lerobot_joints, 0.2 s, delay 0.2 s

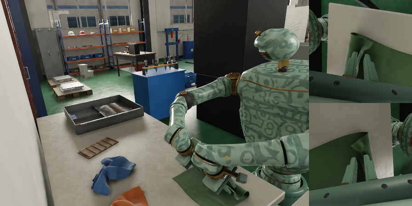R joints 98 12 -93 63 -115 131 95, 505 -76 45, -55 1 -83, -83 0 55, 16. L joints 103 11 -103 61 164 -124 3, 507 72 43, -55 0 -83, 83 1 -55, 15. Torso joints 212. Base. Camera 1004 447 570, -47 -82 -32, -85 52 -7
{"right_j1.pos": 97.8, "right_j2.pos": 12.5, "right_j3.pos": -92.9, "right_j4.pos": 63.0, "right_j5.pos": -115.1, "right_j6.pos": 131.4, "right_j7.pos": 95.0, "right_grip.pos": 15, "left_j1.pos": 102.6, "left_j2.pos": 10.6, "left_j3.pos": -102.9, "left_j4.pos": 61.1, "left_j5.pos": 164.0, "left_j6.pos": -123.8, "left_j7.pos": 3.2, "left_grip.pos": 14, "t1.pos": 212.3, "forward.pos": 0.0, "left.pos": 0.0, "turn_left.pos": 0.0}

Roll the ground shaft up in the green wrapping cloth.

{"right_j1.pos": 98.0, "right_j2.pos": 12.0, "right_j3.pos": -93.2, "right_j4.pos": 62.0, "right_j5.pos": -115.0, "right_j6.pos": 131.5, "right_j7.pos": 94.3, "right_grip.pos": 15, "left_j1.pos": 102.5, "left_j2.pos": 10.2, "left_j3.pos": -102.9, "left_j4.pos": 60.2, "left_j5.pos": 164.1, "left_j6.pos": -124.2, "left_j7.pos": 3.0, "left_grip.pos": 14, "t1.pos": 212.3, "forward.pos": 0.0, "left.pos": 0.0, "turn_left.pos": 0.0}
